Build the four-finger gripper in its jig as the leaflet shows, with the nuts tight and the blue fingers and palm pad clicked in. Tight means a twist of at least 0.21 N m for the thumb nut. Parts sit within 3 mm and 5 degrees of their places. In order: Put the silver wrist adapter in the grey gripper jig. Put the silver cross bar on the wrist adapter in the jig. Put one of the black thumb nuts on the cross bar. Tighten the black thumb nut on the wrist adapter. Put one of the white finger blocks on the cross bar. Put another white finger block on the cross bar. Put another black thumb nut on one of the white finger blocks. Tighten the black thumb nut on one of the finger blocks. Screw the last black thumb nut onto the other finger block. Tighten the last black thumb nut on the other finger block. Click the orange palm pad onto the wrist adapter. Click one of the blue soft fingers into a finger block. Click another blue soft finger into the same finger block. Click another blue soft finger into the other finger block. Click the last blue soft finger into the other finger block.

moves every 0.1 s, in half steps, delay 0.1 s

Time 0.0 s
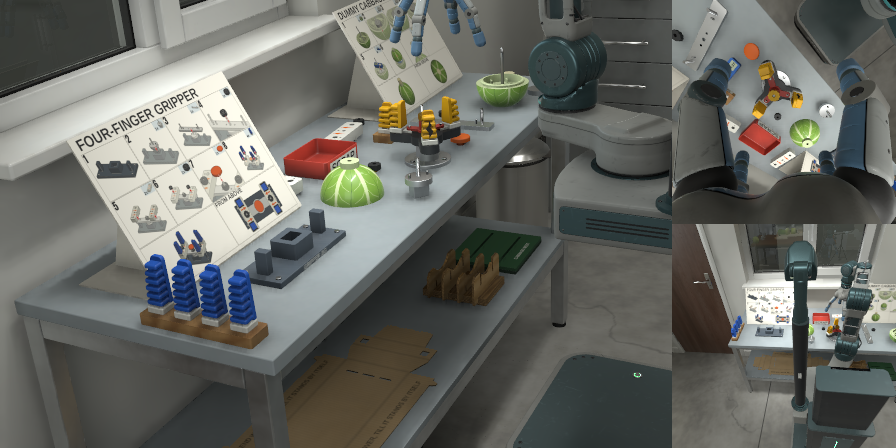C523 R546606727500600500449500414160t500407658i593500658m500593658r407500658e601550696

hold
B505500501
B518500502
B533500504
B541500506
B540500506
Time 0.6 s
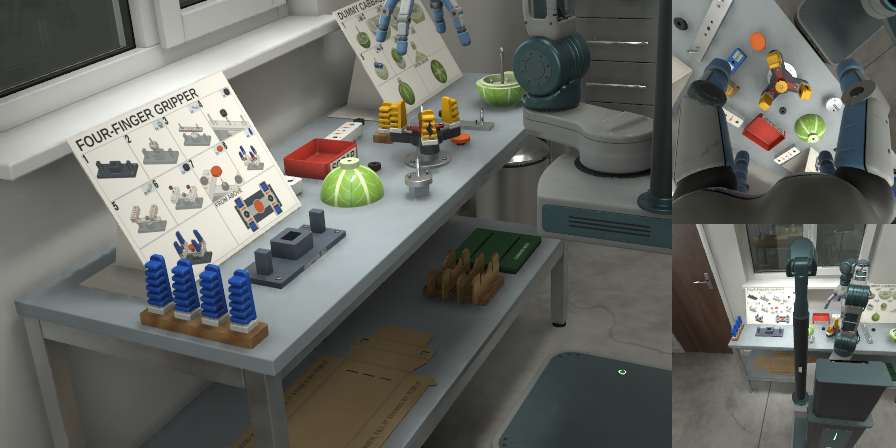C523 R536606731500600500450500413160t500407658i593500658m500593658r407500658e594550700

B530500505
B514500503
hold
hold
hold
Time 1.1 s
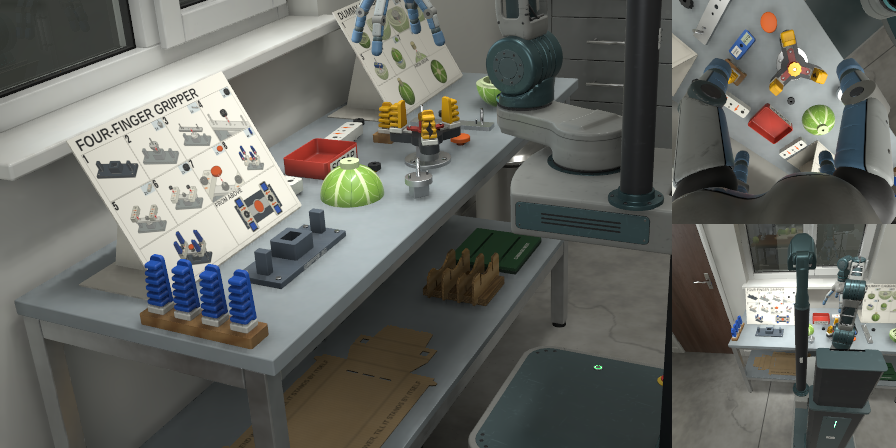C523 R527606735500600500451500413160t500407658i593500658m500593658r407500658e582550705

hold
hold
hold
hold
hold
Re515500510
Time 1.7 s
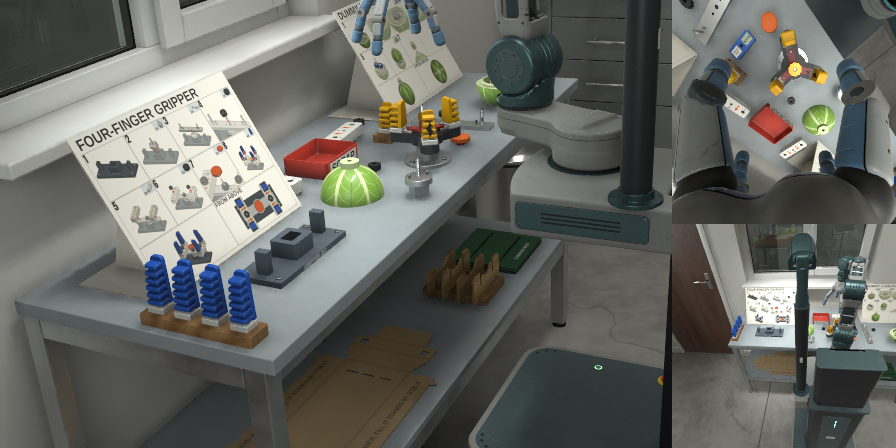C523 R526606735500600500451500413160t500407658i593500658m500593658r407500658e582550705

Re525500514
Re526500512
Re523500510
Re522500508
Re520500507
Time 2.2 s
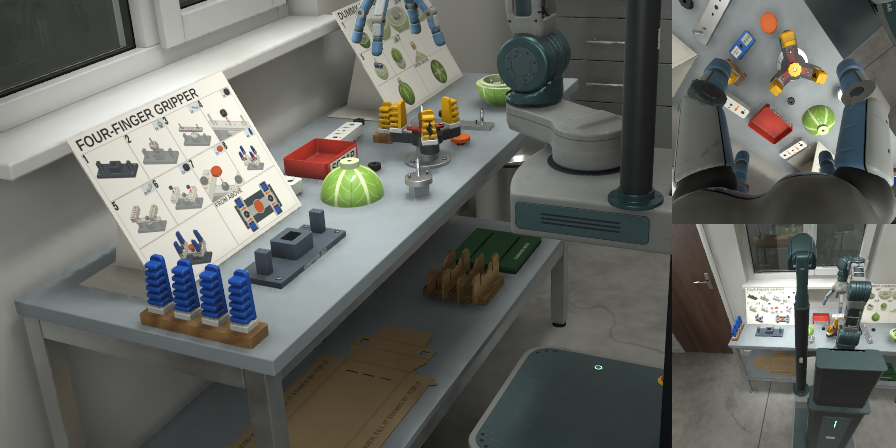C523 R526606735501600500451500413160t500407658i593500658m500593658r407500658e587550708

hold
Re517500505
hold
Re514500505
R498498499t500504500i496500500m500496500r504500500
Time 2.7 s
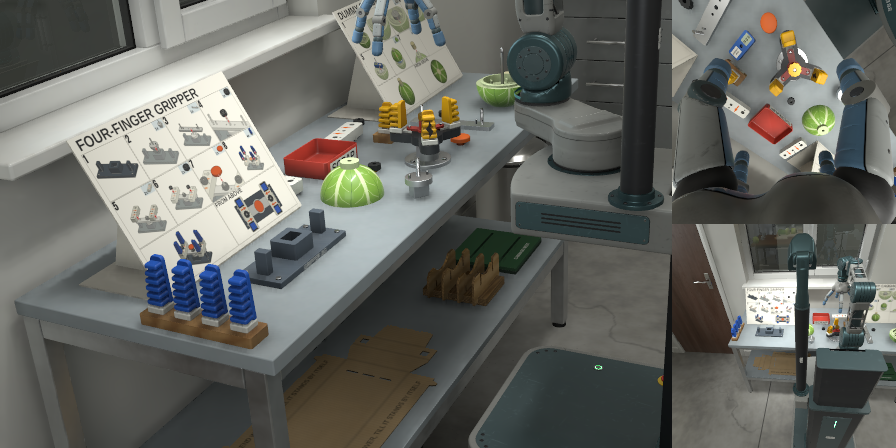C523 R527606735500600500451500413160t500407658i593500658m500593658r407500658e591550710

R502500486t500512500i488500500m500488500r512500500e514500502
R502504470500502500500t500512500e523500504
R504512453500506500500t500511499i489500499m500489499r511500499e527500502
R504518437500508500500t500511499i489500499m500490499r511500499e525500496
R505528422502508501500t500512500i489500500m500489500r511500500
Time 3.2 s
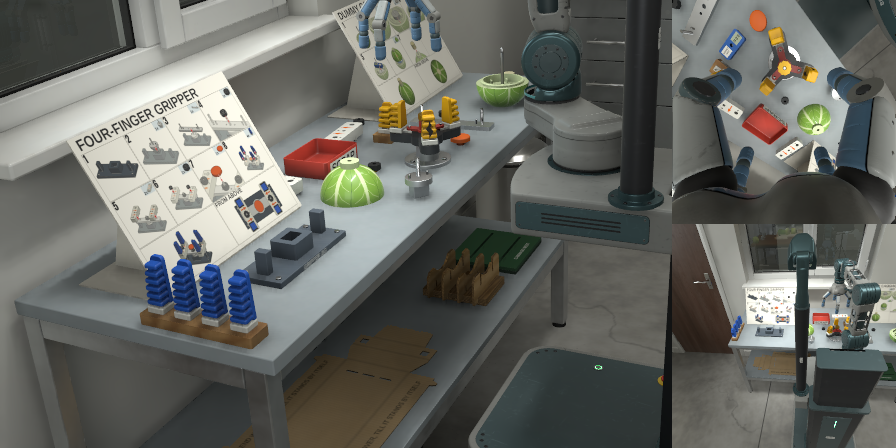C523 R527608727500600500449500414138t500422657i579500658m500579658r421500658e596550711

R506534412500508500500t500513500i488500500m500488500r512500500
R507540407500508500500t500513500i488500500m500488500r512500500
R505546409500508500500t500512500i488500500m500488500r512500500
R506554412497508500500t500512500i488500500m500488500r512500500
R504560416497508500500t500512500i488500500m500488500r512500500
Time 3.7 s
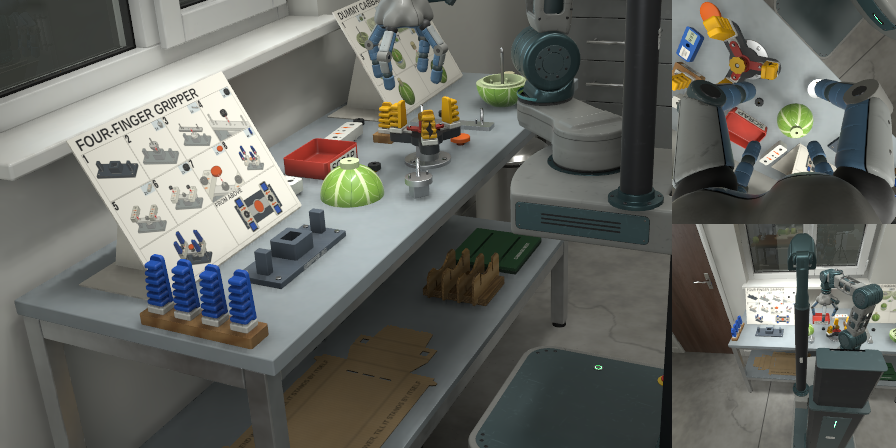C523 R529619704500600501442501418100t500442657i561500657m500562657r439500657e601550709

R505568425497508500500t500511500i488500500m500488500r512500500
R504574432497506500500t500505500i488500500m500488500r512500500
R505574449497504500500t500504500i495500500m500495500r505500500
R503570463499504502500t500502500i496500500m500495500r504500500
R501562477t500505499i494500499m500494499r506500499
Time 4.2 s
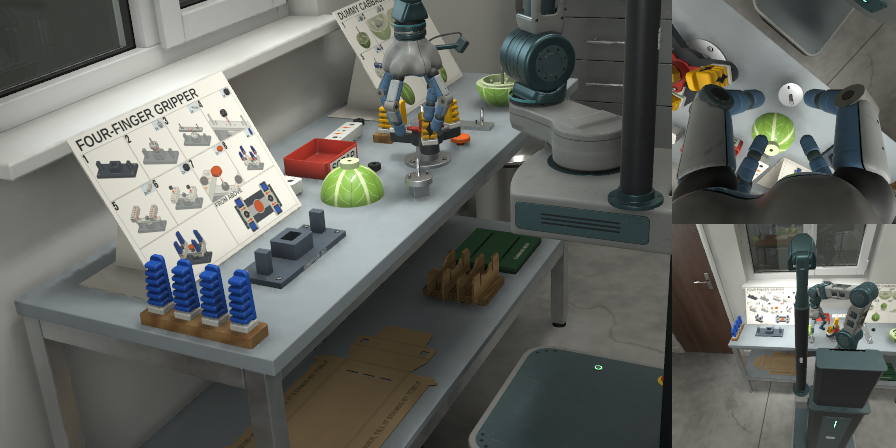C523 R530638687500600501437501422074t500455657i547500658m500547658r453500658e596550708

R501552487t500501500i498500500m500498500r502500500
R500538494498500499500t500499500
R500524497
R498512499
hold
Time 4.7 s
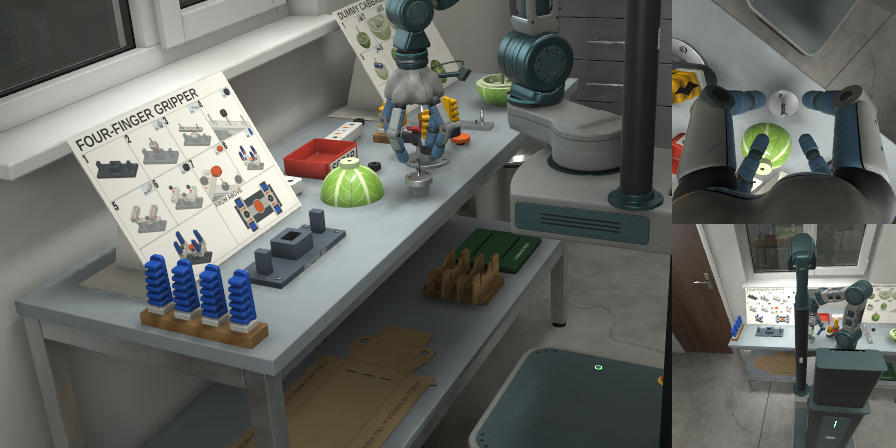C523 R530648684500600500437501423070t500455657i544500658m500544658r456500658e590550706

hold
R502500501
R502502501
R500514500
R499528502
R499536502
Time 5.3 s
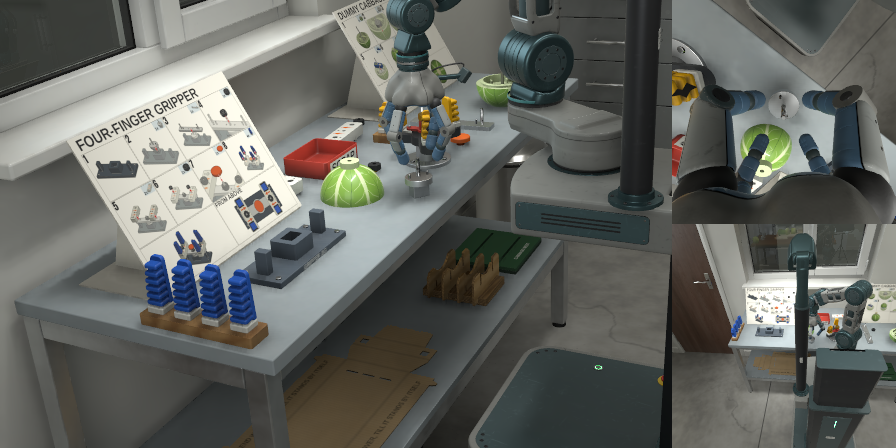C523 R530650684500600500437500423070t500455657i544500658m500544658r456500658e589550706

R500538500
R500538500
R500536500
R500528500
R500518500
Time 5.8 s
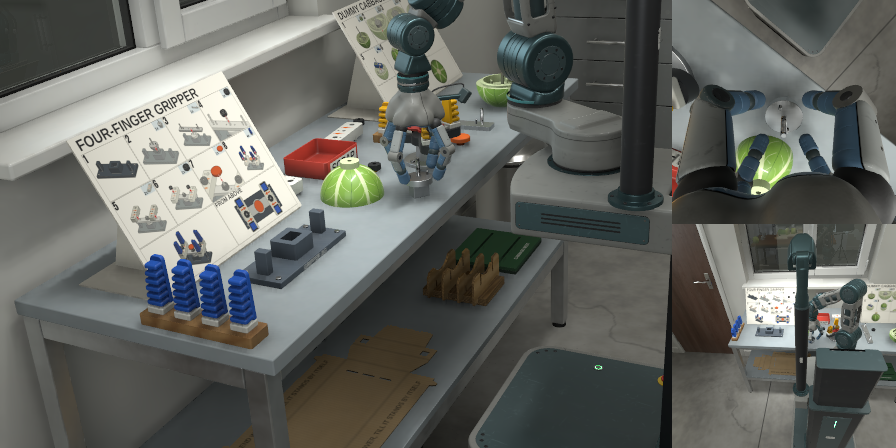C523 R530659684500600500437501423070t500455657i544500658m500545658r456500658e583550703

R500510500
hold
hold
Rt500504500i495500500m500495500r505500500
hold
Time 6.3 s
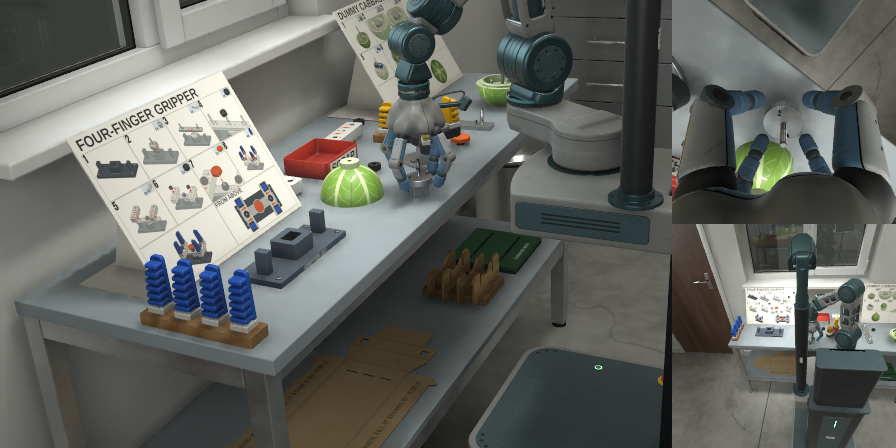C523 R530663684500600500437500423070t500455657i544500658m500544658r456500658e581550703

Rt500504500i495500500m500495500r505500500
Rt500504500i495500500m500495500r505500500
Rt500504500i495500500m500495500r505500500
Rt500504500i495500500m500495500r505500500
Rt500504500i495500500m500495500r505500500
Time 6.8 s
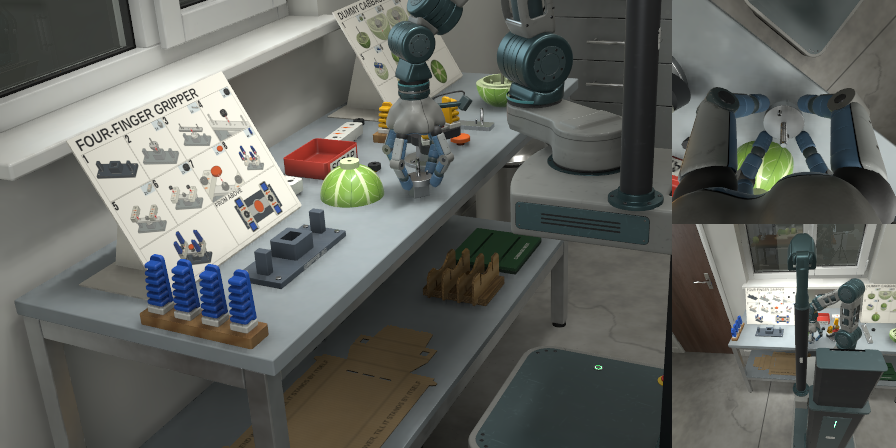C523 R530663684500600500437500423055t500462657i536500658m500536658r464500658e581550703

Rt500504500i495500500m500495500r505500500
Rt500504501i499500500m500499500r500500499
Rt500503499i493500498m500493498r508500498
Rt500515494i475500489m500475489r526500489
Rt500525487i460500477m500460477r541500478
Rt500529485i456500472m500456472r545500472
Rt500527486r544500473
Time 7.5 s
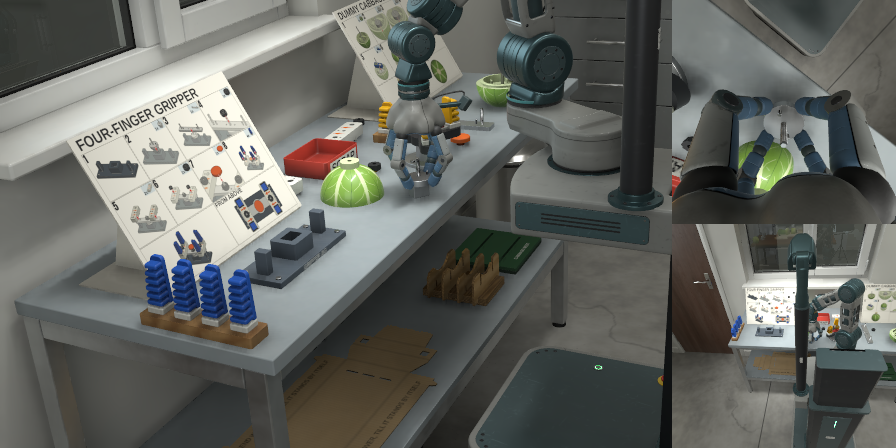C523 R530663684500600500437500423046t500467657i532500657m500533657r467500657e581550703

Ri457500473
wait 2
R498482499
R495466496500498500500
R485454484500494500500
R470448471500490500500
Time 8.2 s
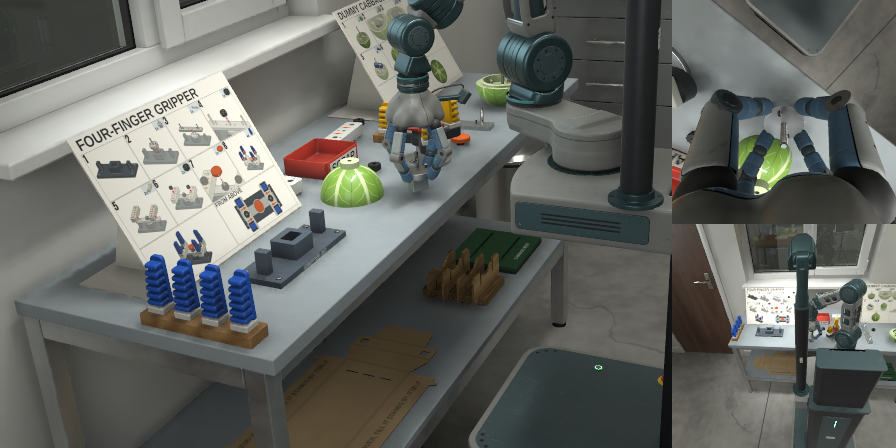C523 R530658683500600500438500422045t500468656i532500657m500532657r467500657e583550703

R453448453500486500500
R441454440500482500500
R432464432500478500500
R429474430500476500500
R427480428499476502500
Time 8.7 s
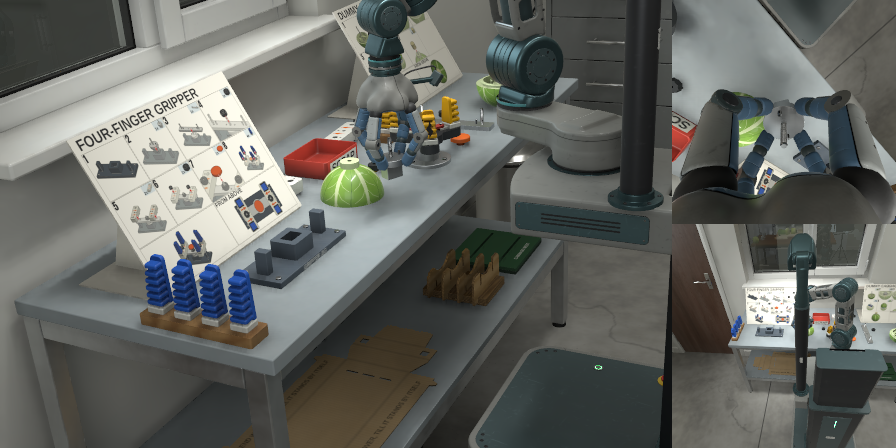C523 R517647671500600500449500414045t500468656i532500657m500532657r467500657e576550698

R427484425500476503500
R427488425500476503500
R426492424499476502500
R424496426499476502500e429530448
R426500427500476503500
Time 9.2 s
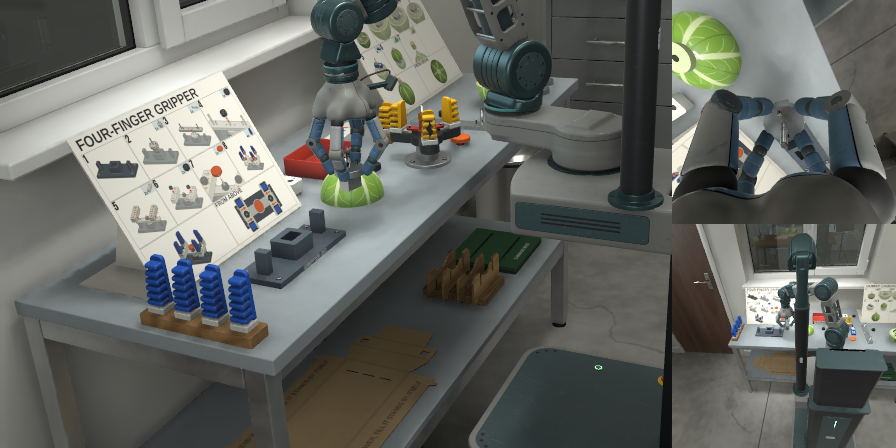C523 R495643649500600500472500404045t500468656i532500657m500532657r467500657e557554685

R427504428500476503500
R429508427499478502500
R435512435499480502500
R444514446499482504500
R456518456499484504500
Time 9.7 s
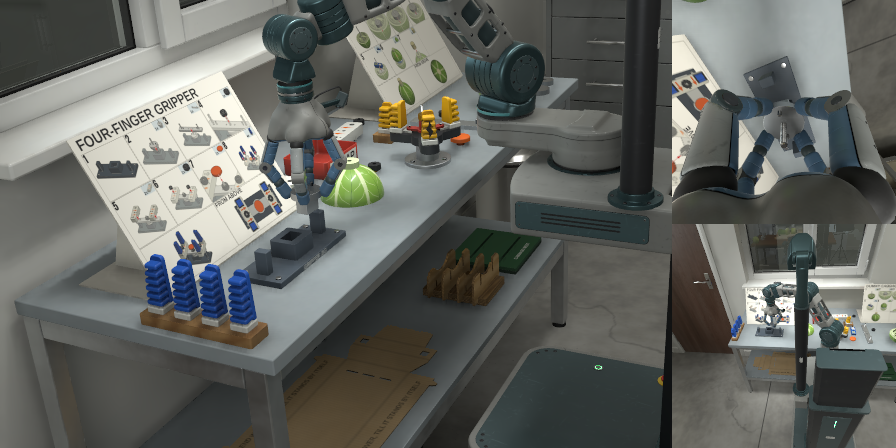C523 R478645632500600500490500400045t500468656i532500657m500532657r467500657e538564669

R467520465499488502500
R480520480
R491518492
hold
R500502500
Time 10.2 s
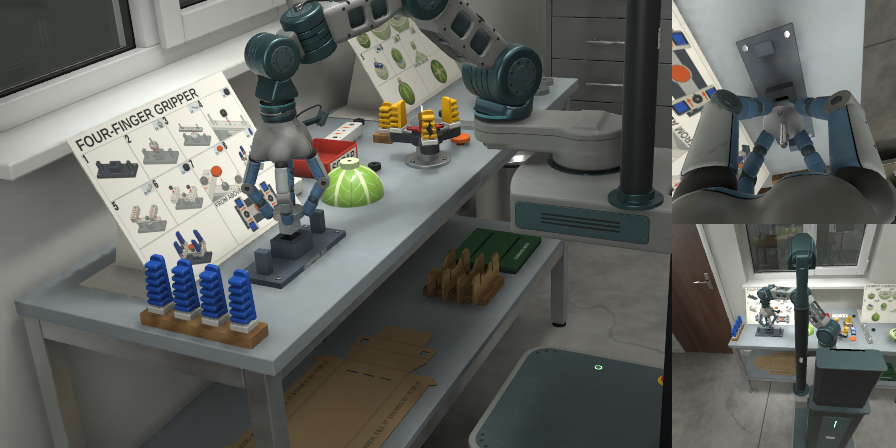C523 R470650624499600499499499400045t500468656i532500657m500532657r467500657e531570662

hold
hold
R502504501
R502508501i457501474r544501473
R500512503i457501474r544501473
R500514503i457501474r544501473
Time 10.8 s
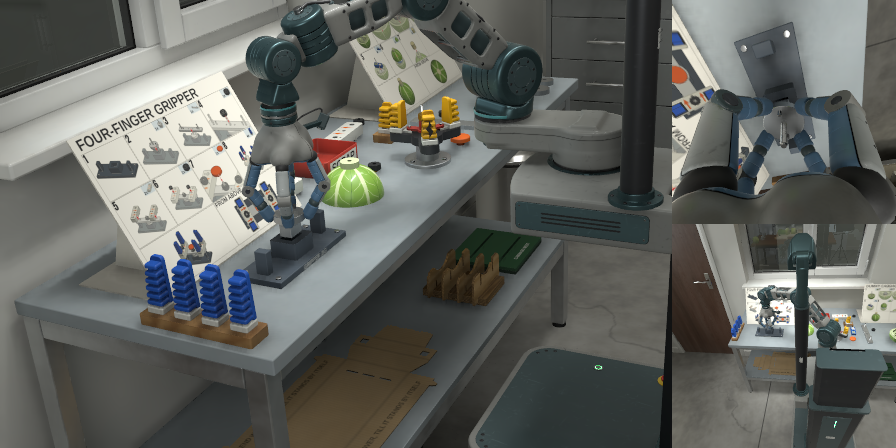C523 R470652624499600499499499400045t500468656i532500657m500532657r467500657e531570662

R500518500i457501474r544501473
R500520500i457501474r544501473
R500522500i457501474r544501473
R502522501i457501474r544501473
R500518500i457501474r544501473
